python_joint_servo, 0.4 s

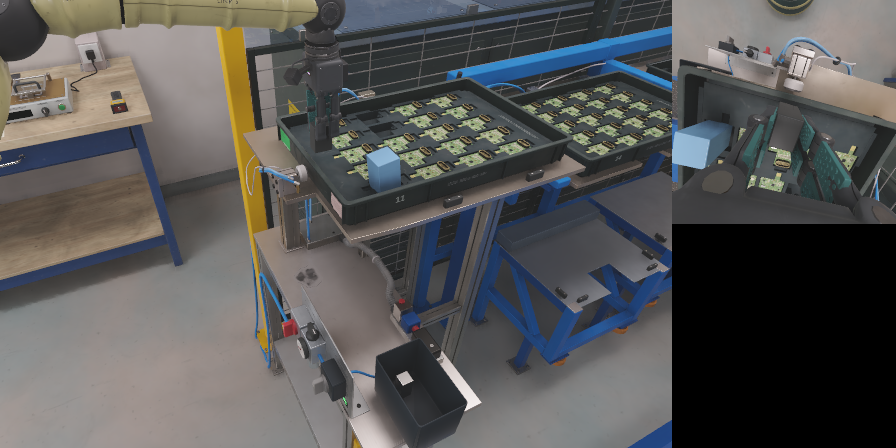R joints 135 -6 -52 73 38 -81 0, 804 -523 547, 0 0 -100, 72 69 0, 29. Torso joints 680. Camera -2 -836 1007, 72 25 -64, 33 -94 0
arm.servo_j([2.348, -0.111, -0.902, 1.270, 0.657, -1.413, 0.005])
arm.gripper.move(0.029)
torso.move(0.680)

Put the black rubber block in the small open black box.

arm.servo_j([2.352, -0.109, -0.903, 1.264, 0.654, -1.421, 0.008])
arm.gripper.move(0.018)
